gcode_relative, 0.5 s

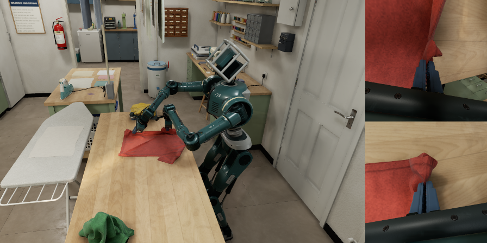R 645 -121 923, 48 -36 -80, -9 -93 36, 4. L 414 -76 953, 0 -42 -91, -12 -90 42, 4. Base. Camera 615 1434 1790, -18 -87 -46, -98 19 2

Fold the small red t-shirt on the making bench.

T1 G91 G1 X1.6 Y15.8 Z-6.3 A-11.1 B-2.2 C1.6 S0.0
T2 G91 G1 X6.2 Y43.8 Z-18.9 A-9.0 B-0.1 C0.1 S2.9
